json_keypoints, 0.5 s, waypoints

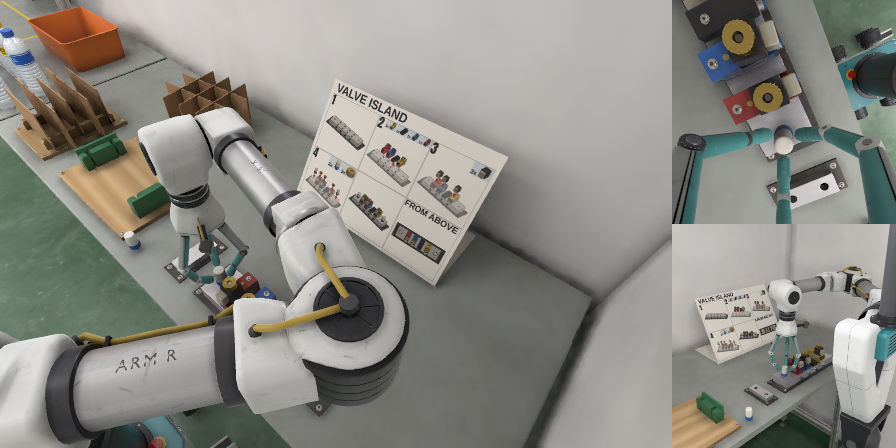R 393 -96 78, 0 0 -100, -57 82 0, 29, tips 0 -21 199, 18 10 200, -18 10 199. Base. Camera 215 -532 696, 51 42 -75, 65 -76 2
{"arm": {"points": [392.9, -95.4, 197.5, 407.0, -115.7, 77.6, 379.1, -75.6, 77.5], "thumb": [0.0, -21.2, 199.4], "index": [17.9, 10.1, 199.7], "middle": [-18.2, 10.2, 199.3]}, "base": [0.0, 0.0, 0.000]}

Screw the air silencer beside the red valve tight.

{"arm": {"points": [393.8, -95.8, 197.6, 417.7, -100.9, 77.6, 369.6, -90.5, 77.6], "thumb": [0.0, -21.5, 199.9], "index": [18.2, 10.3, 199.8], "middle": [-17.5, 10.0, 199.6]}, "base": [0.1, 0.0, 0.000]}
